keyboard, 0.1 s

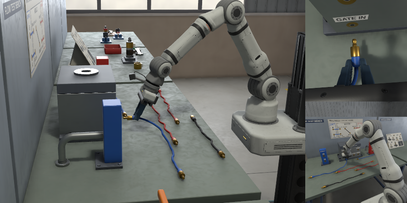R -57 564 1524, -42 90 -7, -16 0 99, 15. Camera 630, 0 31 95, 100 -1 0

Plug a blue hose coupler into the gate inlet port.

> a7 r1 s2 x15
